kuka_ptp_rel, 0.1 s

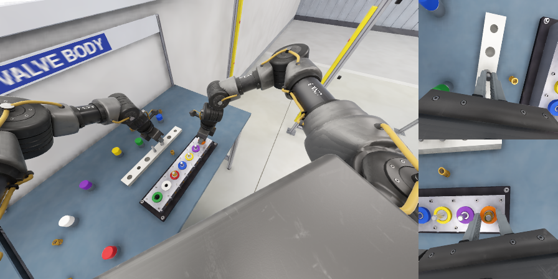R joints 91 32 -115 105 -52 -12 -66, 535 -183 72, 19 19 -96, 71 -71 0, 33. L joints 91 1 -123 66 -43 11 -78, 631 14 65, 14 -24 -96, -86 -50 0, 10. Torso joints 827. Base. Camera 118 -32 655, 54 -26 -80, -43 -90 0

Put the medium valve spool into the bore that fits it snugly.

L: PTP_REL {A1 1.49, A2 0.96, A3 0.69, A4 2.61, A5 -0.74, A6 -0.31, A7 0.52}
L: GRIP(0.4)
